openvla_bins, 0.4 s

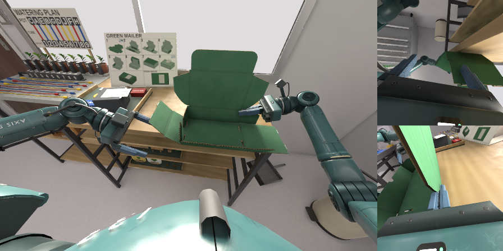R 215 -54 510, -94 14 31, 14 -67 73, 3. L -130 40 414, 87 39 29, 13 -76 63, 109. Base. Head 8 43. Camera 367, 0 -73 -68

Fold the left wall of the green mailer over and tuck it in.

128 128 128 128 128 128 0 175 105 121 165 132 124 254 128 128 128 128 128
